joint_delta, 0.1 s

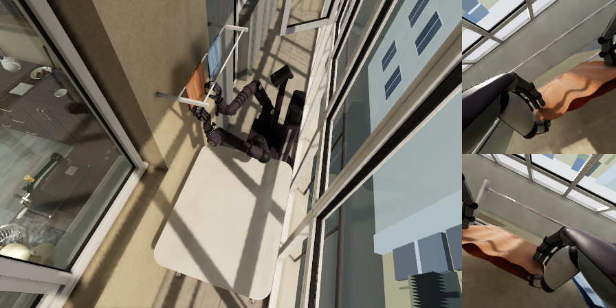R joints -56 36 17 78 -6 -79 -64, 448 296 1323, 76 25 60, -62 -2 79, 27, tips 15 21 139, 21 62 141, 4 63 140, -12 63 136, -27 65 121. L joints -58 -40 -47 107 -49 -56 -3, 446 486 1313, 84 -8 54, 54 -2 -84, 27, tips 15 -21 139, 21 -62 141, 4 -63 140, -12 -63 136, -27 -65 121. Torso joints 212. Camera -69 1380 2304, 17 -54 -83, -95 -30 0

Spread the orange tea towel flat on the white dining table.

R500500500500500500500493t500504500i500495500m500496500r500495500l500495500 L500500500500500500500493t500496500i500505500m500504500r500505500l500505500
